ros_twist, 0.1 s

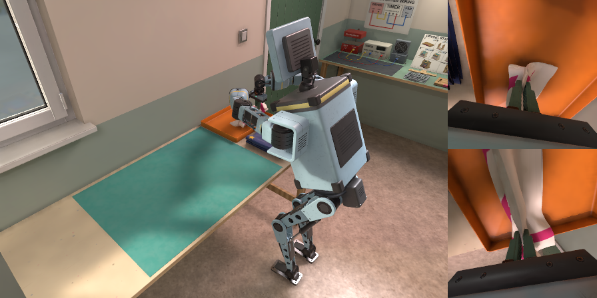R 598 -292 78, 10 -10 -99, 99 0 10, 6. L 599 -125 63, 10 -23 -97, 99 -1 10, 6. Base. Camera -523 1248 1091, 56 -59 -58, -74 -67 -2

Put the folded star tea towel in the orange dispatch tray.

right_twist: {linear: {x: 0.021, y: 0.034, z: -0.020}, angular: {x: 0.00, y: 0.00, z: 0.00}}
right_gripper: {position: 0.004}
left_twist: {linear: {x: 0.024, y: 0.030, z: -0.021}, angular: {x: 0.00, y: 0.04, z: 0.00}}
left_gripper: {position: 0.003}
cmd_vel: {linear: {x: 0.000, y: 0.000}, angular: {z: 0.00}}
